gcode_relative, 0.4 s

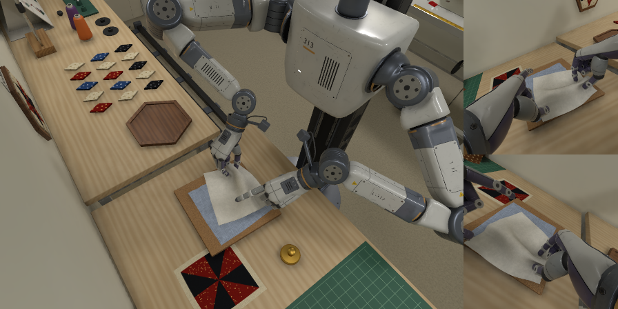R 421 -40 36, 0 25 -97, 100 -3 -1, 11, tips 15 28 124, 15 65 125, 6 43 74, -10 40 66, -22 39 60. L 410 101 71, -1 -40 -92, -97 22 -8, 44, tips 18 -35 125, 27 -143 97, 6 -44 74, -10 -40 66, -21 -39 60. Base. Camera 776 359 859, -39 -44 -81, -75 67 0

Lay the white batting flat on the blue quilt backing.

T1 G91 G1 X-0.1 Y-0.2 Z0.7 A0.0 B0.0 C0.0 S5.1
T1 M100 (thumb) -0.7 4.7 0.2
T1 M100 (index) 1.5 -4.4 -0.5
T2 G91 G1 X0.0 Y0.0 Z0.0 A0.0 B0.0 C0.0 S43.2
